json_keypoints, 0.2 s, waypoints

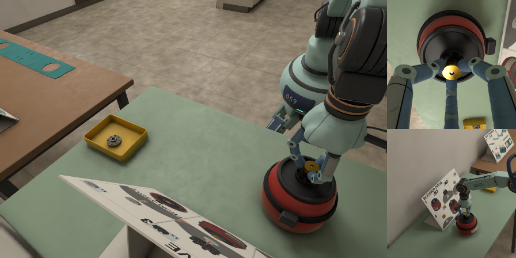R 472 302 153, 0 0 -100, 97 -23 0, 20, tips 0 -18 146, 16 10 146, -16 9 146. Camera 804 402 537, -37 -60 -71, -83 56 -4
{"arm": {"points": [471.6, 302.3, 273.0, 451.9, 306.8, 153.0, 491.2, 297.4, 153.0], "thumb": [0.0, -17.9, 146.1], "index": [15.9, 9.6, 145.7], "middle": [-15.6, 9.2, 146.0]}}

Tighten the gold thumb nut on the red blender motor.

{"arm": {"points": [471.7, 302.3, 274.8, 452.5, 308.0, 154.8, 490.6, 296.2, 154.8], "thumb": [0.0, 11.3, 127.8], "index": [-17.8, -10.6, 117.8], "middle": [18.5, -11.6, 117.1]}}
